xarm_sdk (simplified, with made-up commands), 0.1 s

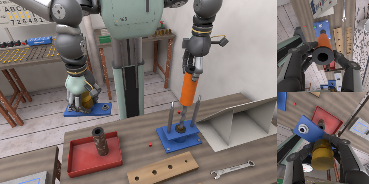R 453 -274 339, -7 -4 -100, 51 -86 0, 37, tips 0 -30 145, 23 9 147, 0 25 146, -23 16 146. L 474 130 410, -1 0 -100, 95 -30 -1, 47, tips 0 33 145, 23 -21 146, 0 -31 147, -23 -22 147. Base. Camera 917 -200 734, -76 20 -62, 27 96 -3
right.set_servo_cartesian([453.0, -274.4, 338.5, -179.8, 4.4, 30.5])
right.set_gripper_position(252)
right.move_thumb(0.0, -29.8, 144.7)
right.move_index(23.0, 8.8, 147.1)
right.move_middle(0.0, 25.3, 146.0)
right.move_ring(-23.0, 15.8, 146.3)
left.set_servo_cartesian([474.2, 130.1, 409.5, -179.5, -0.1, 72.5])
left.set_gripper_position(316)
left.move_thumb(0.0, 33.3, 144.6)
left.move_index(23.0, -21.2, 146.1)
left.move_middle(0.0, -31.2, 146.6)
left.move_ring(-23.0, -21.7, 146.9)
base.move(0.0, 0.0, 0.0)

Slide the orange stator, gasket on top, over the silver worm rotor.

right.set_servo_cartesian([452.1, -274.3, 343.6, -179.7, 4.7, 30.5])
right.set_gripper_position(153)
right.move_thumb(0.0, -8.9, 137.7)
right.move_index(23.0, 1.0, 144.2)
right.move_middle(0.0, 11.2, 141.8)
right.move_ring(-23.0, 3.6, 141.1)
left.set_servo_cartesian([473.3, 130.6, 401.3, -179.6, -0.1, 72.5])
left.set_gripper_position(217)
left.move_thumb(0.0, 9.4, 137.6)
left.move_index(23.0, -10.4, 142.3)
left.move_middle(0.0, -17.7, 143.6)
left.move_ring(-23.0, -6.1, 141.7)
